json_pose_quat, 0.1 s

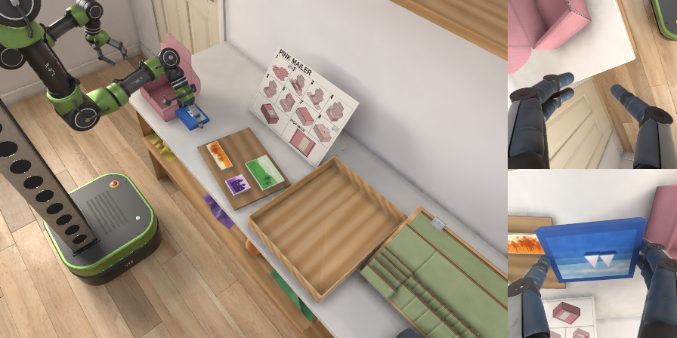R 480 -249 109, 13 -1 -99, 4 100 0, 116, tips 0 -66 147, 12 67 147, -12 67 148. L 408 221 124, 38 -31 -87, -74 46 -49, 49, tips 0 34 145, 12 -33 147, -12 -33 147. Base. Camera 9 -1154 1089, 40 45 -80, 77 -63 4
{"right": {"position": [0.480, -0.249, 0.109], "rotation": [0.064, 0.020, 0.998, -0.003], "gripper": 0.116, "thumb": [0.000, -0.066, 0.147], "index": [0.012, 0.067, 0.147], "middle": [-0.012, 0.067, 0.148]}, "left": {"position": [0.408, 0.221, 0.124], "rotation": [0.098, -0.462, 0.850, -0.235], "gripper": 0.049, "thumb": [0.000, 0.034, 0.145], "index": [0.012, -0.033, 0.147], "middle": [-0.012, -0.033, 0.147]}, "base": [0.000, 0.000, 0.000]}

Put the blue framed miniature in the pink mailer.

{"right": {"position": [0.469, -0.182, 0.109], "rotation": [0.060, 0.010, 0.998, 0.000], "gripper": 0.101, "thumb": [0.000, -0.056, 0.150], "index": [0.012, 0.058, 0.150], "middle": [-0.012, 0.057, 0.150]}, "left": {"thumb": [0.000, 0.034, 0.146]}}
